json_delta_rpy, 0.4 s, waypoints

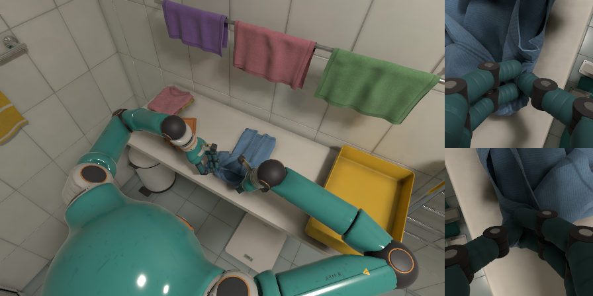R 414 -57 917, 20 41 -89, 97 -22 11, 0, tips 0 -5 144, 12 4 145, -12 7 146. L 403 70 917, 25 -36 -90, -93 -34 -13, 0, tips 0 7 144, 12 -6 145, -12 -6 145. Base. Camera 35 -258 1667, 48 37 -79, 58 -81 -2

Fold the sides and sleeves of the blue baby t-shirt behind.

{"right": {"position": {"x": -15.0, "y": -1.4, "z": -23.0}, "rotation": {"roll": -0.2, "pitch": 3.1, "yaw": 1.4}, "thumb": {"thumb_x": 0.0, "thumb_y": 3.0, "thumb_z": -1.2}, "index": {"index_x": 0.0, "index_y": -1.7, "index_z": -0.8}, "middle": {"middle_x": 0.0, "middle_y": -3.2, "middle_z": -1.7}}, "left": {"position": {"x": -15.3, "y": -1.2, "z": -22.8}, "rotation": {"roll": -0.3, "pitch": 2.6, "yaw": -1.2}, "thumb": {"thumb_x": 0.0, "thumb_y": -1.3, "thumb_z": -0.2}, "index": {"index_x": 0.0, "index_y": 2.1, "index_z": -0.9}, "middle": {"middle_x": 0.0, "middle_y": 1.6, "middle_z": -0.7}}, "base": {"forward": 0.0, "left": 0.2, "turn_left": 0.0}}
